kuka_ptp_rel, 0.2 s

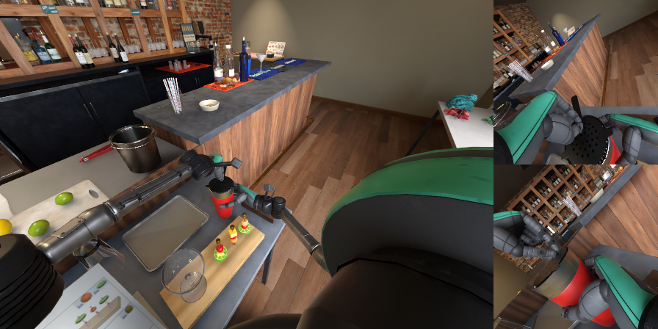R joints -3 15 9 77 112 -43 -18, 496 -236 106, 37 92 -13, 93 -38 0, 75, tips 15 6 125, 21 98 125, 4 94 126, -12 93 122, -28 93 108. L joints 73 -10 -93 57 46 -40 50, 517 -257 191, 8 -19 -98, -80 57 -18, 0, tips 16 -42 123, 17 -53 125, 6 -45 63, -10 -43 56, -22 -42 50. Torso joints 458. Base. Head -36 39. Camera 69 -50 648, 63 -45 -63, -59 -81 0

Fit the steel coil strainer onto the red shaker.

R: PTP_REL {A1 0.07, A2 -0.01, A3 0.01, A4 -0.13, A5 0.02, A6 -0.05, A7 -0.05}
R: GRIP(59.8)
L: PTP_REL {A1 -1.72, A2 -0.21, A3 2.04, A4 -0.66, A5 -1.55, A6 -0.42, A7 -1.52}
